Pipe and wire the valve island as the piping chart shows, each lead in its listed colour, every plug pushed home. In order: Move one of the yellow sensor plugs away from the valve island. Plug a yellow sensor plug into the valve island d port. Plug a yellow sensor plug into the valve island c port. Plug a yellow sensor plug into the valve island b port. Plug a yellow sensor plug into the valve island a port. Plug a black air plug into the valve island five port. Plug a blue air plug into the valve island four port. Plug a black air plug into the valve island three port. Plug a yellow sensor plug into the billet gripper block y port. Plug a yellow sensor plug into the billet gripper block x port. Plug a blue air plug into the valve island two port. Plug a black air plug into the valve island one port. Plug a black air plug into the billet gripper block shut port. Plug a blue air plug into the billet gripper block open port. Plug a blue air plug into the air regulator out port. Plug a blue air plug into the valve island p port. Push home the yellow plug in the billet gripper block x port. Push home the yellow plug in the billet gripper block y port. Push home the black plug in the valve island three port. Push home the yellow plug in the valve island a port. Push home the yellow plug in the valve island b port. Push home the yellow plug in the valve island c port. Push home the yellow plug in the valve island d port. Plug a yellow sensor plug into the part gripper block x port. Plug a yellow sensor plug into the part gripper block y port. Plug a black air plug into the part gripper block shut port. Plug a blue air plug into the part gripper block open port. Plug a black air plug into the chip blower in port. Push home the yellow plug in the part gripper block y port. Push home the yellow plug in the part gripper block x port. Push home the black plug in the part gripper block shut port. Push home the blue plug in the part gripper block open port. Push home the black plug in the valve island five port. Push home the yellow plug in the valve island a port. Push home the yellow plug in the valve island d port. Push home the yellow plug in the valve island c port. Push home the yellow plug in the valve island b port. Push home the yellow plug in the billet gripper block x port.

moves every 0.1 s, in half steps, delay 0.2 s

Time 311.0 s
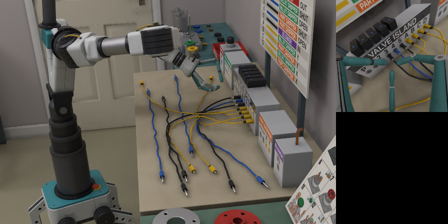C527 R548702689579555473439567457029t500479668i518510668m482511668e483625623

R473508554508464510500
R473508559509462511500e481506468
R473508562508460513500e479506467
R472508560510460514500e481508468
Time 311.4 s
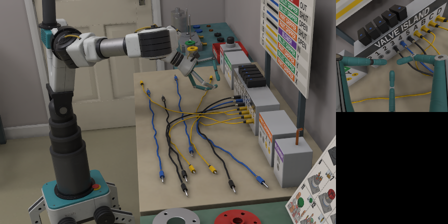C527 R545704697579560488444565449030t500479668i518510668m481511668e481626619

R469508561508460513500e481512468
R463508559508460513500e480508472
R457506560507460514500
R447506558504460515500
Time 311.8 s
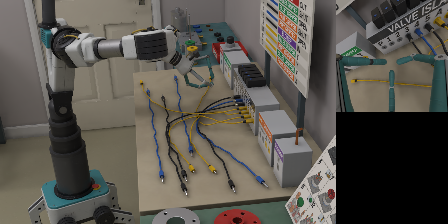C527 R540707709575566509452564440030t500479668i518510668m481511668e478626615

R442502558503460517500
R437500559502460516500
R437500559502460516500e494498494
R435500558502460516500e497492498
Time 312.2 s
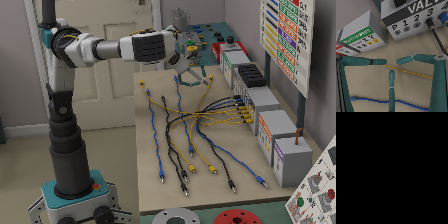C527 R530709721564571528461562432030t500479668i518510668m481511668e476626613

R432502558502460516500
R426502556502462516500
R417506553500462514500
R405510549498464513500
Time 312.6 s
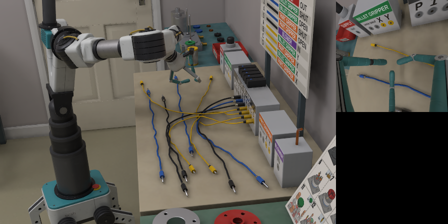C527 R518709732549576542473559424030t500479668i518510668m481511668e476625613

R394512547498466513500e514498522
R386516544497466512500e517490528
R383518542497468512500
R381518541494468513500
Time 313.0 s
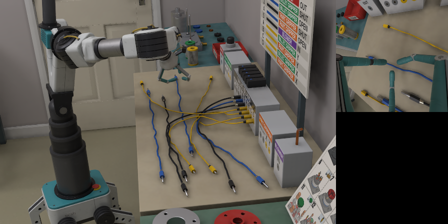C527 R501711742533580550485557419030t500479668i518510668m481511668e479624617

R380518542494468513500
R380516542494468513500
R381516541497468512500e529498561
R393514537498470511500
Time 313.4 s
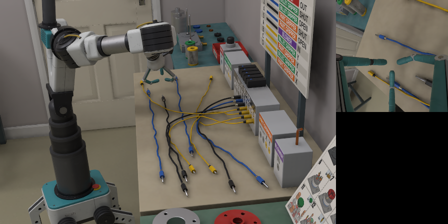C527 R480715749517583552497554416030t500479668i518510668m481511668e484622626

R408514530496474509500
R431510524497482508500
R451506515497488505500
R473502508
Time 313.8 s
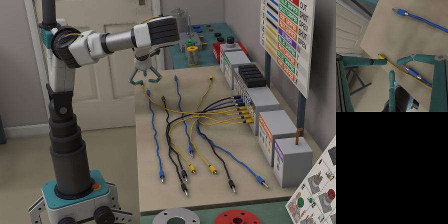C527 R460718755502585552509552415030t500479668i518510668m481511668e489621638

hold
hold
hold
hold
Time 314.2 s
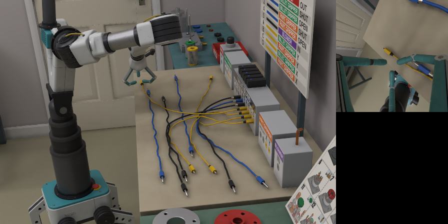C527 R453719757498586551512551415030t500479668i518510668m481511668e491622642

R497502512
R498506525500498500500
R502516544e514506548
R504522558500496500500e518510560
R503528560e517514564
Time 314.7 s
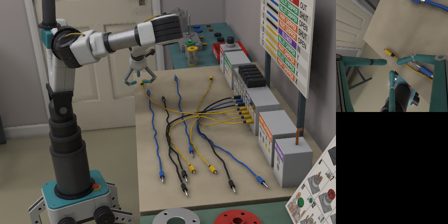C527 R453720759497586551513551415030t500479668i518510668m481511668e491622644

R502532552500496500500t500502500i498499500m502499500e516522552
R501530534t500503498i496498498m503498498e511522534
R499530516t500502500i499499500m502499500e508522517
R498522506
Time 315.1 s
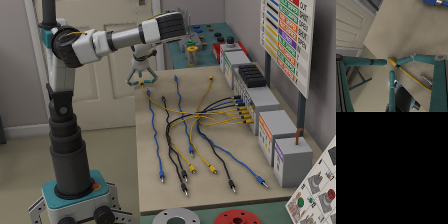C527 R454725769496586550514550415028t500480668i517510668m482511668e494624656

R496516499i501501501
hold
hold
Rt500505500i496500501m503499502
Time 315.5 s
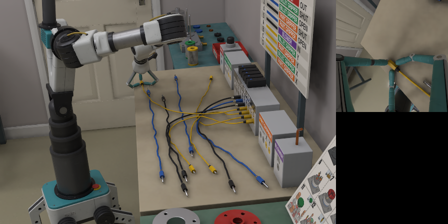C527 R454728770496586551515551415024t500481668i516508667m484508666e495626659

R496506502
Rt500501499i499502501m500502501
Rt500503497i497500499m503500499
hold
Rt500505498i495499499m504499499
